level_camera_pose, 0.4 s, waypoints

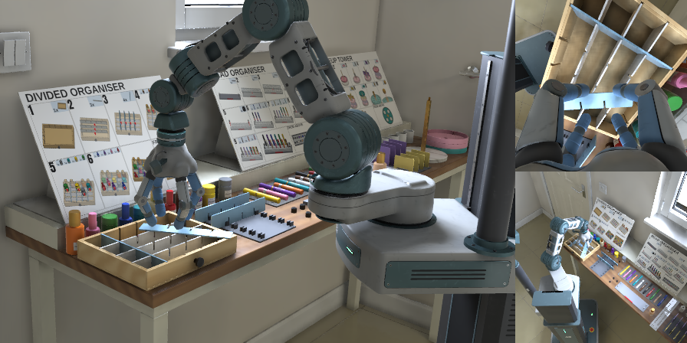R -162 511 1353, 0 100 0, -56 0 83, 62, tips 0 -40 157, 40 0 158, 0 40 158, -40 0 157. Base. Camera 589, 1 29 96, 100 -5 0
R460628588500600500444500583062t500500500i500500500m500500500r500500500 B500500500

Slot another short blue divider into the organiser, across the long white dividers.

R461628589500600500440500580061
